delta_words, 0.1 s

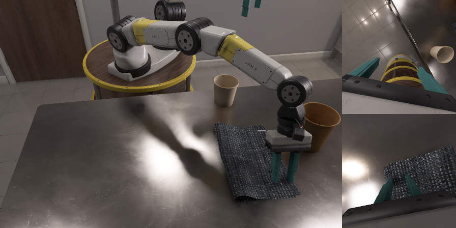R 325 658 485, 1 93 -36, -100 -2 -8, 37. L 322 382 1100, 0 100 0, -60 0 -80, 110. Camera 1577, 0 65 76, 100 1 0

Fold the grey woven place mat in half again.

R left 6 up 6 tipright 1 open 3 L right 0 tipaway 0
